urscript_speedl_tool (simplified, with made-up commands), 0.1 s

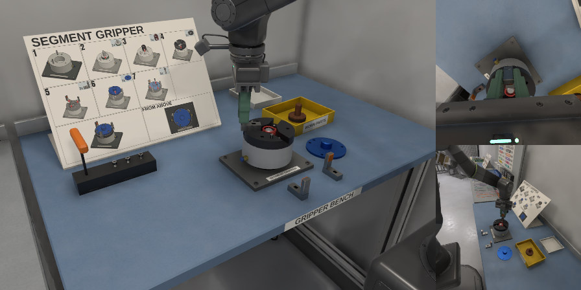R 58 330 684, 0 100 0, -3 0 100, 17. Base. Camera 459, 1 51 86, 100 -1 0

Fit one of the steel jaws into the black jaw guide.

speedl(in_tool([0.001, -0.001, 0.015, 0.00, 0.00, 0.00]), a=5)
rq_move(255)
set_base([0.000, 0.000, 0.00])
